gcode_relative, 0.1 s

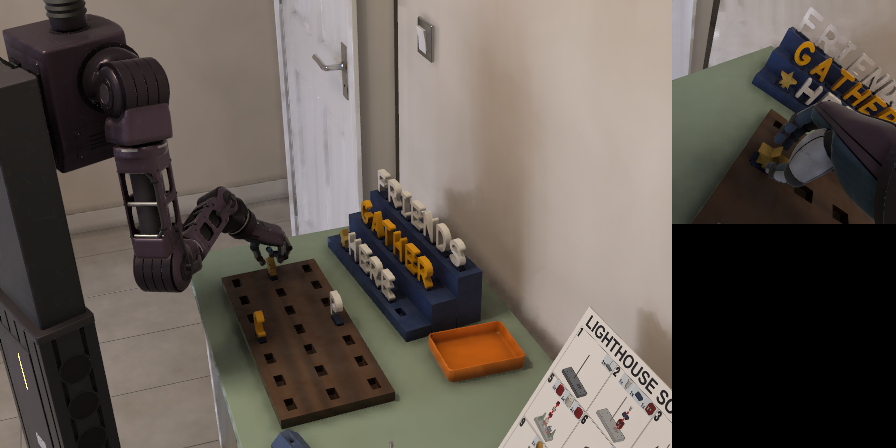R 375 -51 64, 10 11 -99, 93 -36 6, 23, tips 13 21 104, 20 57 105, 6 57 105, -8 34 55, -18 33 50. Base. Camera -541 -1447 1063, 54 69 -48, 77 -64 -4

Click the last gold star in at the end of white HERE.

G91 G1 X0.2 Y0.1 Z-2.5 A0.0 B0.0 C0.0 S23.7
